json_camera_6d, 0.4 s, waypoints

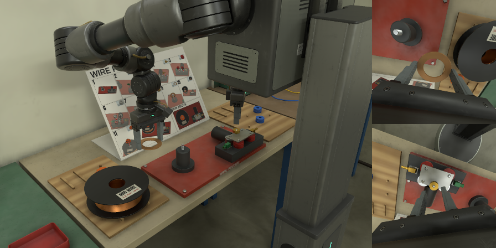R 195 -21 1318, 1 89 46, -25 44 -86, 36. L -125 59 1188, 1 89 46, -75 31 -59, 81. Base. Camera 731, -1 -89 -46
{"right": {"position": [0.195, -0.021, 1.318], "rotation": [0.967, 0.104, -0.233, -0.254, 0.444, -0.859], "gripper": 0.036}, "left": {"position": [-0.125, 0.059, 1.188], "rotation": [0.666, 0.337, -0.666, -0.746, 0.311, -0.589], "gripper": 0.081}, "base": [0.000, 0.000, 0.000]}

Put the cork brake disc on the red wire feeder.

{"right": {"position": [0.195, -0.021, 1.317], "rotation": [0.967, 0.105, -0.231, -0.254, 0.445, -0.859], "gripper": 0.036}, "left": {"position": [-0.012, 0.055, 1.209], "rotation": [0.665, 0.342, -0.664, -0.747, 0.315, -0.586], "gripper": 0.071}, "base": [0.000, 0.000, 0.000]}
